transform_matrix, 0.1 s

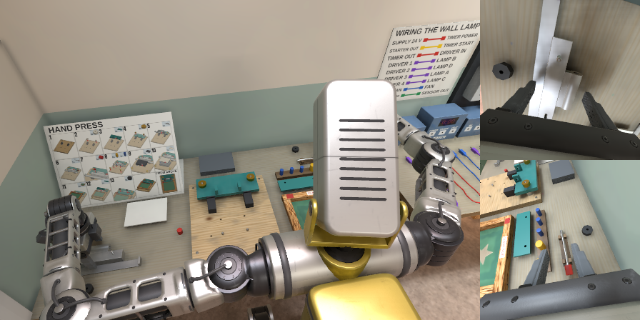R 575 -216 99, 1 74 -67, 100 -1 0, 40. L 296 608 36, 0 0 -100, 100 0 0, 84. Base. Camera -216 229 814, 72 -10 -68, -17 -99 -3
right matrix: 0.001 1.000 0.005 0.575 0.670 -0.005 0.742 -0.216 0.743 0.003 -0.670 0.099; gripper: 0.040
left matrix: -0.005 1.000 0.001 0.296 1.000 0.005 0.004 0.608 0.004 0.001 -1.000 0.036; gripper: 0.084
base: 0.000 0.000 0.000

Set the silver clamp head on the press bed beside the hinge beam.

right matrix: 0.001 1.000 0.006 0.575 0.670 -0.005 0.743 -0.216 0.743 0.003 -0.670 0.099
left matrix: -0.005 1.000 0.003 0.296 1.000 0.005 0.003 0.608 0.003 0.003 -1.000 0.023
